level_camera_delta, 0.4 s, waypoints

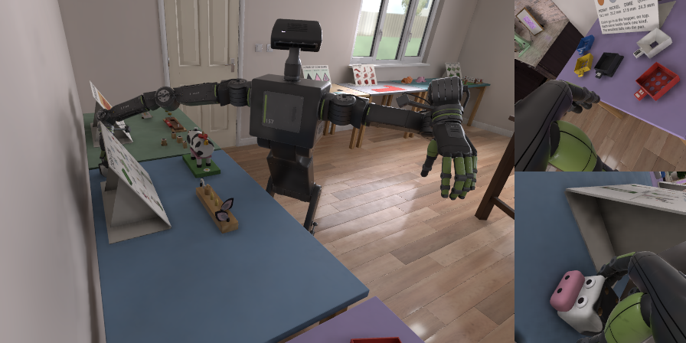R -620 615 1168, -29 91 -31, 73 0 -68, 76, tips 15 1 125, 24 92 126, 7 93 125, -10 40 66, -22 39 60. L 437 318 610, -1 100 -9, 9 9 99, 96, tips 15 12 123, 21 -106 124, 4 -106 125, -13 -107 122, -28 -104 102. Base. Camera 650, 3 46 89, 100 -6 0

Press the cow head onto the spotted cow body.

R500500500500500500493t500504500i500497500m500495500r500500500l500500500 L500500500 B500500500
